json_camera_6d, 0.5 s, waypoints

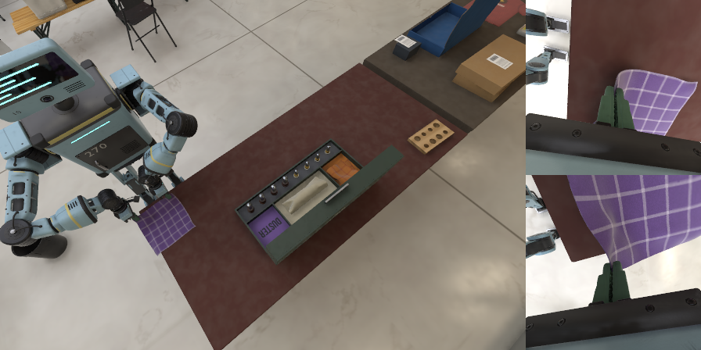R -641 218 1263, 17 54 82, 59 62 -53, 2. L -494 111 1302, 17 54 83, 59 62 -52, 2. Base. Camera 2036, -9 -45 -89
{"right": {"position": [-0.641, 0.218, 1.263], "rotation": [0.792, -0.572, 0.212, 0.586, 0.616, -0.527], "gripper": 0.002}, "left": {"position": [-0.494, 0.111, 1.302], "rotation": [0.793, -0.570, 0.212, 0.586, 0.620, -0.522], "gripper": 0.002}, "base": [0.000, 0.000, 0.000]}

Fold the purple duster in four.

{"right": {"position": [-0.652, 0.206, 1.278], "rotation": [0.792, -0.572, 0.211, 0.575, 0.584, -0.573], "gripper": 0.000}, "left": {"position": [-0.500, 0.094, 1.318], "rotation": [0.793, -0.570, 0.213, 0.575, 0.589, -0.568], "gripper": 0.000}, "base": [0.000, 0.000, 0.000]}
